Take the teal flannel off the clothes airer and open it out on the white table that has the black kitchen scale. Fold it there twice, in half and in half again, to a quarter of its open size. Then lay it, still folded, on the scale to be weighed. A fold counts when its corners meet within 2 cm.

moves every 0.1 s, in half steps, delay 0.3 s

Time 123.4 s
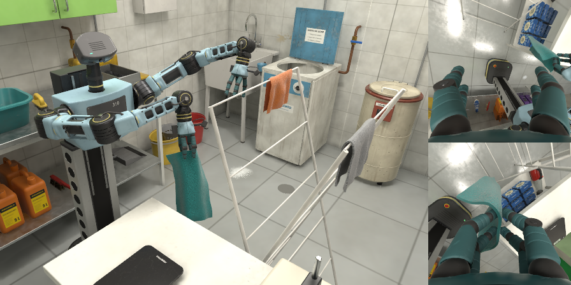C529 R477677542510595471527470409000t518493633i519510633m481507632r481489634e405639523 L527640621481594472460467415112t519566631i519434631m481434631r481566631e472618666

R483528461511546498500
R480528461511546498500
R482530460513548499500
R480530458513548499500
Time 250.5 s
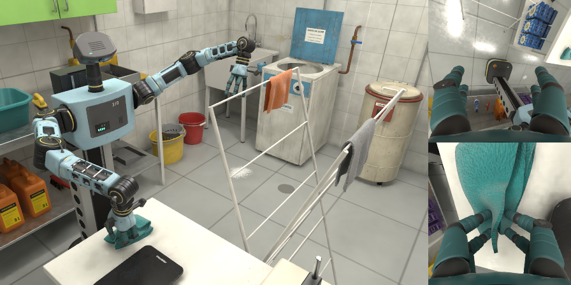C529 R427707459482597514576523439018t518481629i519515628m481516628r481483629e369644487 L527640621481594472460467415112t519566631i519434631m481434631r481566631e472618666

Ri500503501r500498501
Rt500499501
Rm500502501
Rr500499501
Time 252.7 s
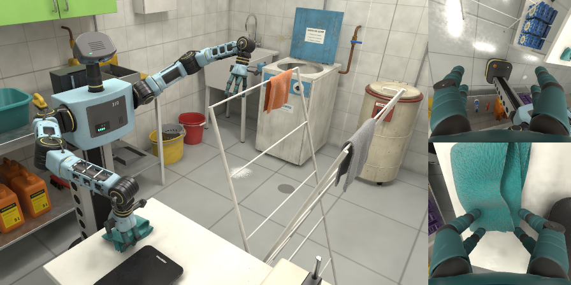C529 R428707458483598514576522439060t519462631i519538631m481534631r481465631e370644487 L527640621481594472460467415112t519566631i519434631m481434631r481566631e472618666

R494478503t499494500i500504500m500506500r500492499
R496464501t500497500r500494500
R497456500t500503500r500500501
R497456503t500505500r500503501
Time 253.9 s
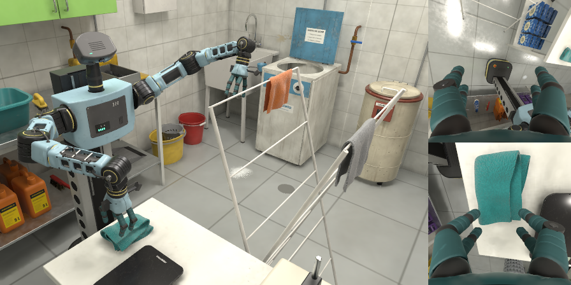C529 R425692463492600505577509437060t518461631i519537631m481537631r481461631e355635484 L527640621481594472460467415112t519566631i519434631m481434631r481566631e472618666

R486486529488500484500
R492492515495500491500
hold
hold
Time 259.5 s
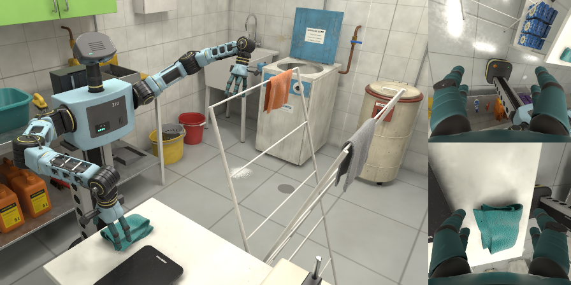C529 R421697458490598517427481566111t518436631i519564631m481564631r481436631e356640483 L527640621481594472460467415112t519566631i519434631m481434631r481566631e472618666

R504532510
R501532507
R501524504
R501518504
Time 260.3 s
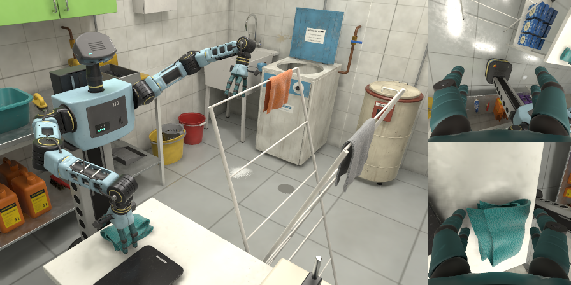C529 R425705461479596519430472565111t518436631i519564631m481564631r481436631e368644487 L527640621481594472460467415112t519566631i519434631m481434631r481566631e472618666

hold
hold
R496500501
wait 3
Rt500502500i500499500m500499500r500501500
R496500501499500499500t500505502i500491503m500491503r500509503
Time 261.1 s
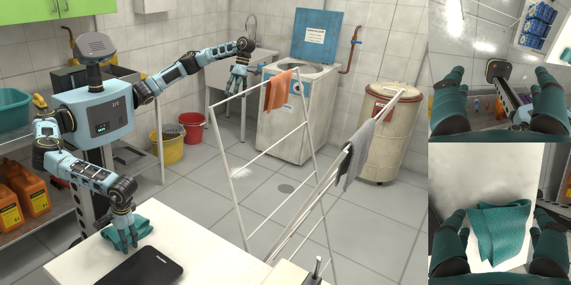C529 R425705461480596519430472565111t518436631i519564631m481564631r481436631e368644487 L527640621481594472460467415112t519566631i519434631m481434631r481566631e472618666

Rt500504500i500496500m500496500r500504500
Rt500504501i500492502m500492502r500508502
R494500500t500511502i500482503m500481503r500519503
Rt500502499i500499499m500498499r500502499
R494500503i500502498
R494500503499500499500t500498498i500505497m500506497r500494497
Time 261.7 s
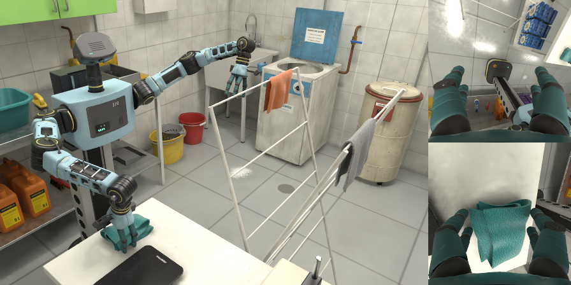C529 R425705461480596518429473566099t518441632i519557633m481557633r481443633e367644486 L527640621481594472460467415112t519566631i519434631m481434631r481566631e472618666

Rt500504500i500494500m500494500r500506500
Rt500516502i500476501m500475501r500525501
Rt500524500i500464498m500464498r500536498
Rt500516499i500476498m500476498r500524498
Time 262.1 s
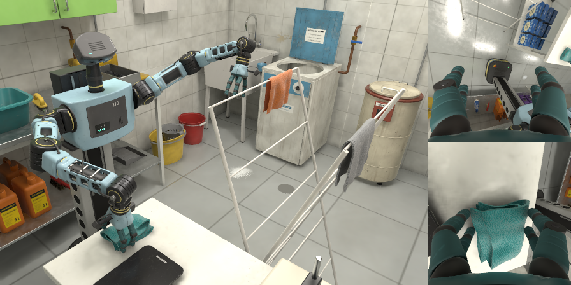C529 R424706462480596518429473566095t518444632i519555632m481554632r481446632e366644486 L527640621481594472460467415112t519566631i519434631m481434631r481566631e472618666

Rt500514497i500485496m500485496r500515496
Rt500487499i500524499m500524499r500478499
Rt500478500i500539498m500539498r500469500
Ri500542496m500542496
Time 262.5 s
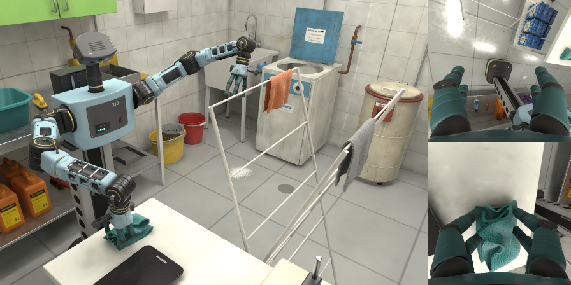C529 R424705462481597517429474566045t518465632i519526632m481527632r481474632e366644486 L527640621481594472460467415112t519566631i519434631m481434631r481566631e472618666

Ri500519497m500517498
Ri500501500m500501500
Ri500493502m500493502
hold
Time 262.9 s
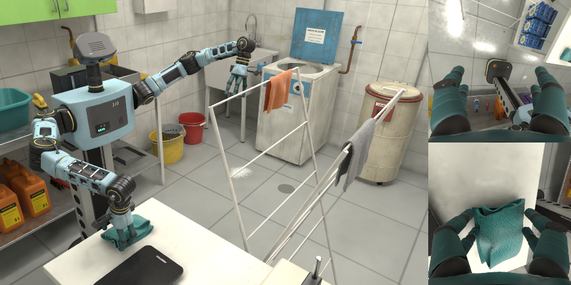C529 R424706462481597517429474566091t518448632i519555631m481556631r481452632e366644486 L527640621481594472460467415112t519566631i519434631m481434631r481566631e472618666

Rt500502500i500495501m500495501r500501500
R499490501499500499500t500503500i500493501m500493501r500507501
R499478501497500497500t500501500i500497500m500498500r500501500
R494460505493500493500i500499500
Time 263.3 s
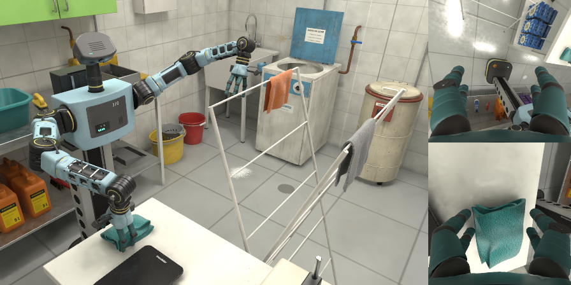C529 R424706462481597517429474566095t518445631i519556631m481556631r481446631e366644486 L527640621481594472460467415112t519566631i519434631m481434631r481566631e472618666

R490448510489500485500
R481450518487500483500
R472464526487500483500
R466484531488500487500
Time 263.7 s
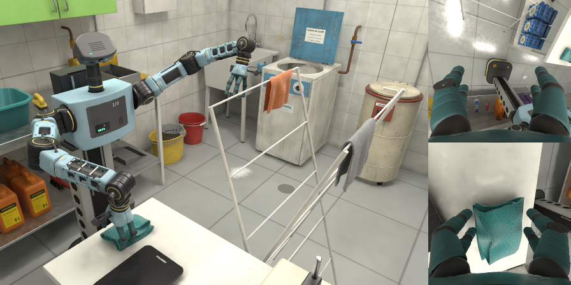C529 R424703462482597516429476566089t518447631i519552631m481553631r481448631e364643485 L527640621481594472460467415112t519566631i519434631m481434631r481566631e472618666

R466502531490500490500
R475516523493500493500
R485526514
R493530507
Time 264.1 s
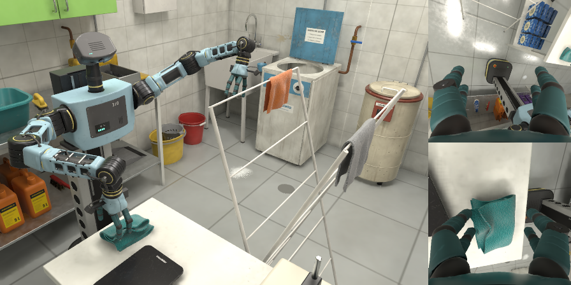C529 R421696465492599507427489567090t518447631i519553631m481553631r481447631e352639483 L527640621481594472460467415112t519566631i519434631m481434631r481566631e472618666

R497530503500500497500e501506499
R496530501e501506499
R497528500e500504500
R496522501
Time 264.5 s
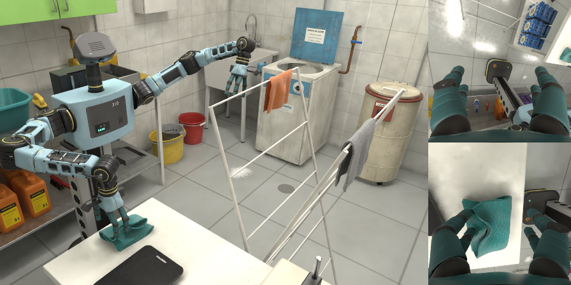C529 R418700468495600504427493568090t518447631i519553631m481553631r481447631e346641482 L527640621481594472460467415112t519566631i519434631m481434631r481566631e472618666

R497514500
R499506501
hold
hold
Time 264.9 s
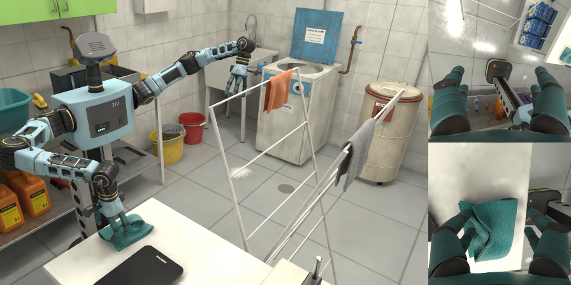C529 R418705468496600504427494568090t518447631i519553631m481553631r481447631e345641482 L527640621481594472460467415112t519566631i519434631m481434631r481566631e472618666

hold
R499496499t500498500i500503500m500502500r500498500
R500494497t500495499i500505500m500504500r500496500
R503492497501498501500r500496500
R503490497503498503500t500496500i500504500m500504500r500495500
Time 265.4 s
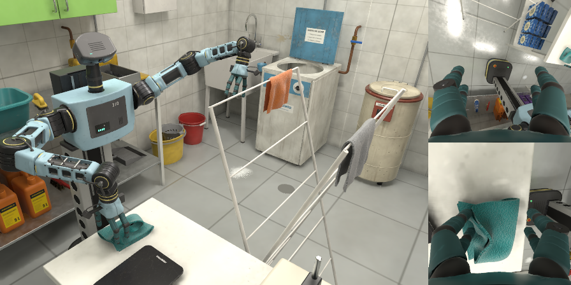C529 R418706468496600504427494568090t518447631i519553631m481553631r481447631e346642482 L527640621481594472460467415112t519566631i519434631m481434631r481566631e472618666

R506492495504500504500m500503500r500497500
R507492493504500504500t500498500i500503500m500504500r500496500
R509494492505500506500r500498500
R509494492505500506500t500497500i500504500m500503500r500497500
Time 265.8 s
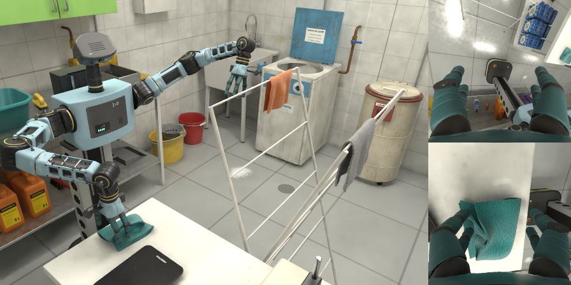C529 R419704467495600505426493567100t518441631i519558631m481558631r481442631e347641482 L527640621481594472460467415112t519566631i519434631m481434631r481566631e472618666

R510496490505500506500
R510496490505500506500t500497500i500503500m500503500r500497500
R510496490505500506500t500498500i500502500
R510494490504500504500t500497500i500503500m500503500r500497500
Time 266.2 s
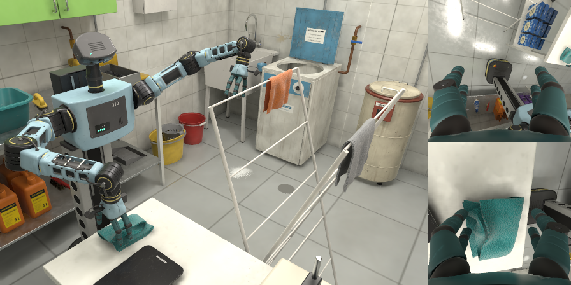C529 R420704466492599508427489567105t518439631i519561631m481561631r481439631e351641482 L527640621481594472460467415112t519566631i519434631m481434631r481566631e472618666

R509494492504500504500
R509494492504500504500r500498500
Rm500501500
hold
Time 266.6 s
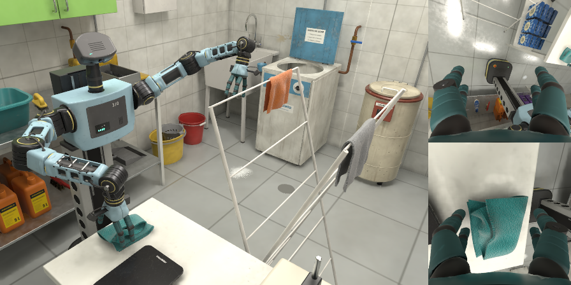C529 R422703464488599512427483566112t518435631i519565631m481565631r481435631e357642483 L527640621481594472460467415112t519566631i519434631m481434631r481566631e472618666

R499498499
hold
hold
hold
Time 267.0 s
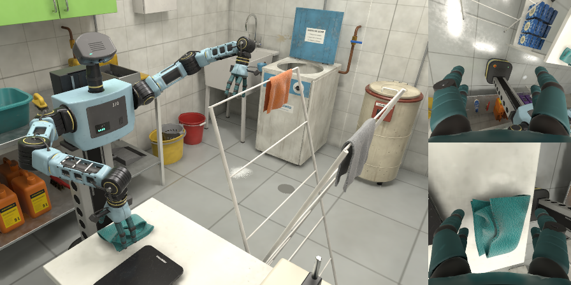C529 R423702463486598513428481566112t518434631i519566631m481566631r481434631e359642484 L527640621481594472460467415112t519566631i519434631m481434631r481566631e472618666

R499490501t500501500i500499500m500499500r500501500
R500480500
R500462500499502501500
R500452497497506500500t500506500i500494500m500494500r500506500
R503452497497512500500t500512500i500488500m500488500r500513500
R506462497496520498500t500512500i500488500m500488500
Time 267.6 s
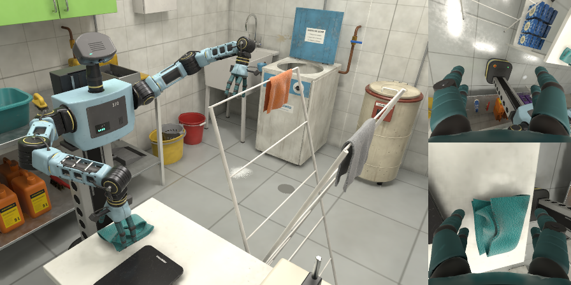C529 R424701463486598513428481566112t518435631i519565631m481565631r481435631e360642484 L527640621481594472460467415112t519566631i519434631m481434631r481566631e472618666

R510476496496532498500t500512500i500489500m500489500r500512500
R512486495494540497500t500512500i500489500m500489500r500512500e504488504
R512492495493546498500t500512500i500489500m500488500r500512500
R512494495492548497500t500512500i500489500m500489500r500512500
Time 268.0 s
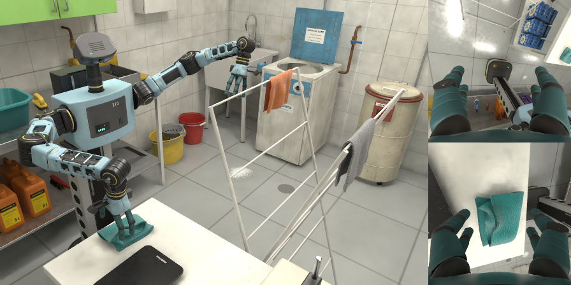C529 R424694463487598512432482571093t518446631i519555631m481556631r481445631e360639484 L527640621481594472460467415112t519566631i519434631m481434631r481566631e472618666

R512496495492548497500t500505500i500489500m500489500r500511500
R514496495492548497500t500505500i500496500m500495500r500505500
R512496495492546497500t500503500i500496500m500495500r500504500
R512498495492546497500t500503500i500496500m500496500r500504500
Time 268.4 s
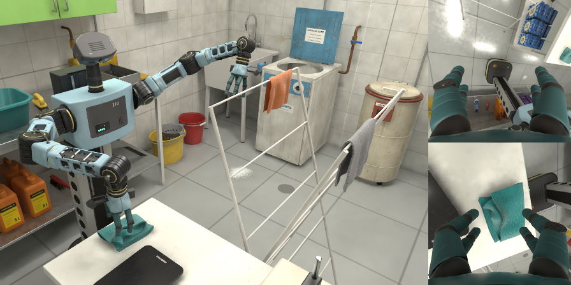C529 R427692462491599511451486586067t518460631i519543631m481543631r481458631e361637485 L527640621481594472460467415112t519566631i519434631m481434631r481566631e472618666

R510498496492546497500t500510499i500484498m500485498r500516498
R510500496492546497500t500503499i500496499m500496499r500504499
R509500497492548497500t500498500i500501500m500501500r500498500
R507500496492548497500e501494501
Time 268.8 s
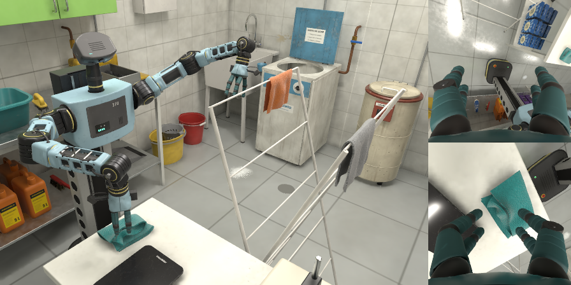C529 R429692461495600508475491597056t518465631i519537631m481536631r481464631e360637485 L527640621481594472460467415112t519566631i519434631m481434631r481566631e472618666

R507500496492548497500e503490503
R509500495492548497500t500499500
R510500496492548497500
R510500496492548497500r500499500
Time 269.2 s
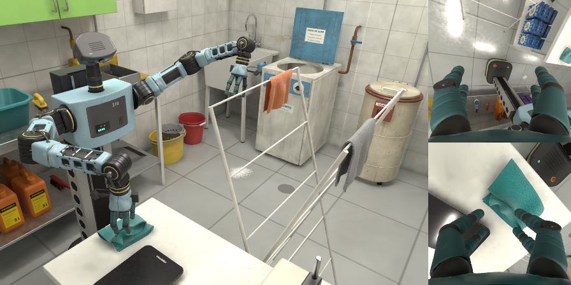C529 R431692460499600504503496600051t518466631i519533631m481533631r481468631e360637485 L527640621481594472460467415112t519566631i519434631m481434631r481566631e472618666

R509500497492546497500
R509502497492546497500
R509500497492546497500
R509502497492546497500
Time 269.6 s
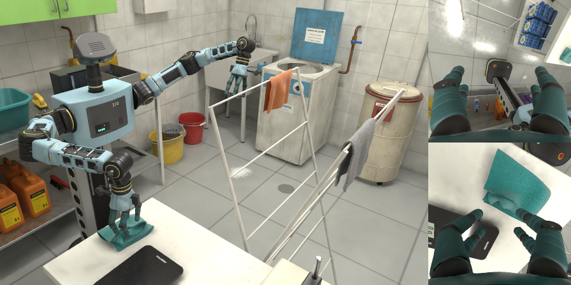C529 R434692459501600499533501594053t518465631i519534631m481534631r481466631e361636485 L527640621481594472460467415112t519566631i519434631m481434631r481566631e472618666

R509502497493546495500
R507504496493546495500e513492505
R507510496494540497500e511496506
R504516496494530497500
